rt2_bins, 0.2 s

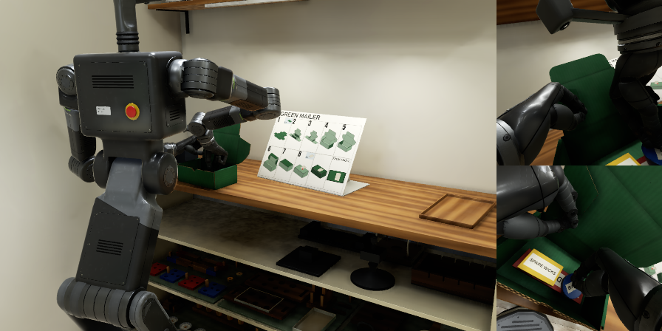R 425 -40 869, -14 6 -99, 93 -33 -15, 0, tips 15 40 124, 23 45 124, 7 47 124, -10 43 56, -22 42 51. L 509 24 927, 48 -68 -56, -56 25 -79, 0, tips 15 -44 123, 23 -49 125, 6 -48 123, -10 -43 56, -22 -42 51. Base. Camera -1230 -869 1367, 90 37 -25, 37 -93 -3

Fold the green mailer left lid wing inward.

0 128 128 128 128 128 128 255 128 127 129 128 128 128 127 129 129 128 128 128 128 128 128 127 130 128 129 131 128 255 128 128 128 128 128 128 128 128 128 128 128 128 128 128 128 128 128 128
